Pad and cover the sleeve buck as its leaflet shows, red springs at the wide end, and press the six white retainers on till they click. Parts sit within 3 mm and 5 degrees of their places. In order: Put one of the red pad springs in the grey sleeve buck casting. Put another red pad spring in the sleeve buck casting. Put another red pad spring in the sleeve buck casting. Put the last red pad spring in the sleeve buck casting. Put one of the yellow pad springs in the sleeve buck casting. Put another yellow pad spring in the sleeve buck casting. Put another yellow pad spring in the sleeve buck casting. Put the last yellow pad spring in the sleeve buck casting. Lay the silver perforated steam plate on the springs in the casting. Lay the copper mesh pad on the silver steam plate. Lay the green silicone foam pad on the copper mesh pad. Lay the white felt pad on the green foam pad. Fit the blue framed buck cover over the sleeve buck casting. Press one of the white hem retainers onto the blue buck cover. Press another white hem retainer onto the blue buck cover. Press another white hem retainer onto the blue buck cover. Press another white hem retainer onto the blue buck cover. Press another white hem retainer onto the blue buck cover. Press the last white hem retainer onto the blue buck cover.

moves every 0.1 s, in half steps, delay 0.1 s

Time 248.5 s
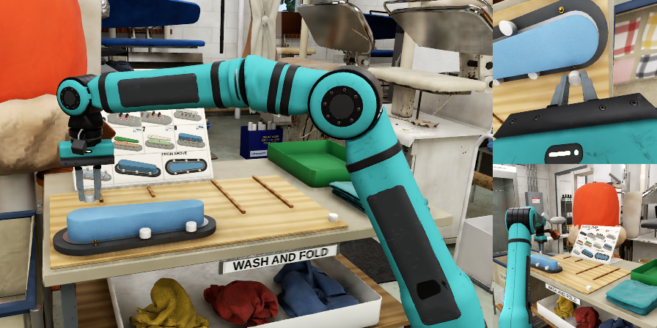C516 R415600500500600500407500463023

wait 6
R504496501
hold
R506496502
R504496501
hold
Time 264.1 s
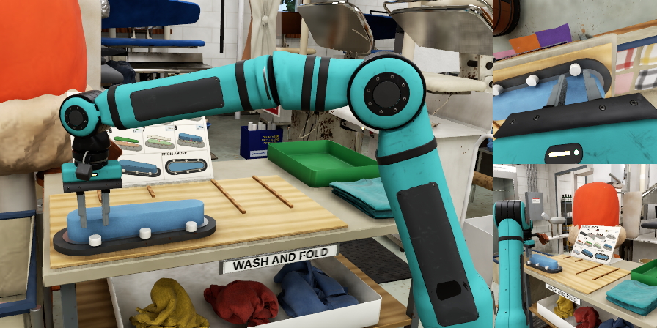C516 R425603475500600500407500463032

R517388550500500500540
R523390572498500499540
R529392585500500500540
R528410582500500500540
R523432567500500500528
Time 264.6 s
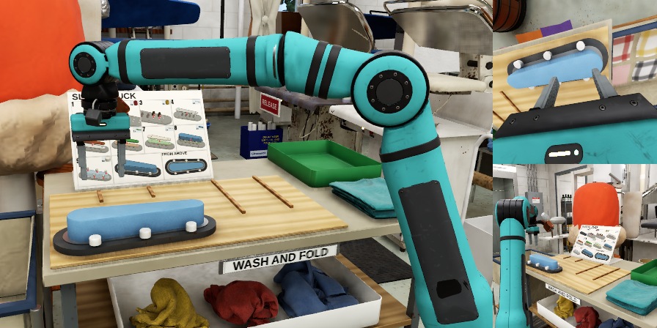C516 R429577488500600500407500463082

R516460541
R509482521
R505492509
hold
hold
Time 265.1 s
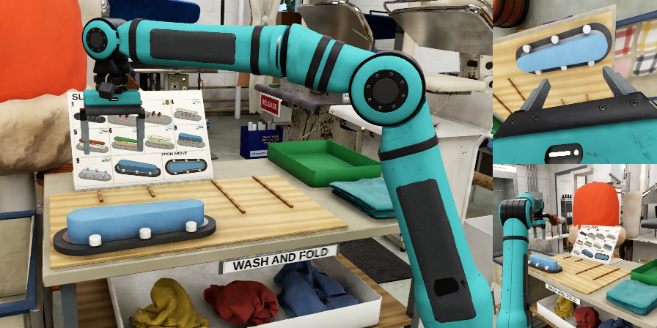C516 R431571495500600500407500463100

hold
hold
hold
hold
hold
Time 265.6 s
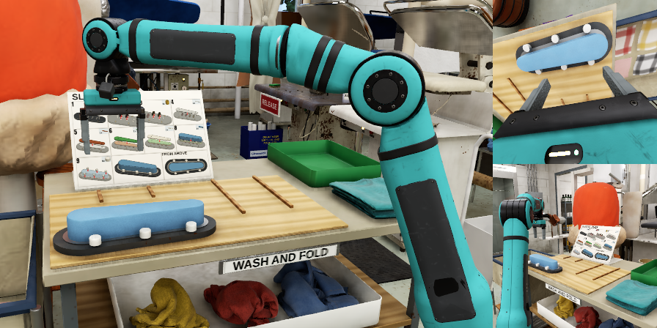C516 R431571496500600500407500463100

hold
hold
hold
hold
hold
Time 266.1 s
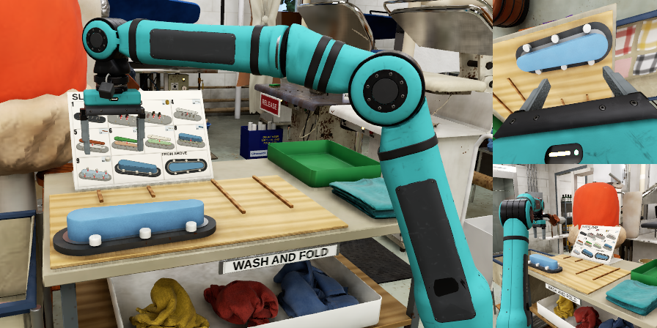C516 R431571496500600500407500463100

done
